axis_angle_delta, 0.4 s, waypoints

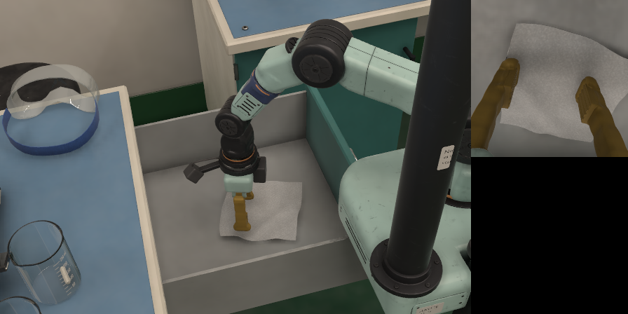R 259 287 35, -1 1 -100, 95 -32 -1, 60. Camera -449 408 889, 70 -11 -71, -23 -97 -7

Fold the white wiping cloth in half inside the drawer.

position: 0.6 -2.0 0.4; rotation: -0.98 -0.21 0.01 0.4; gripper: 4.9
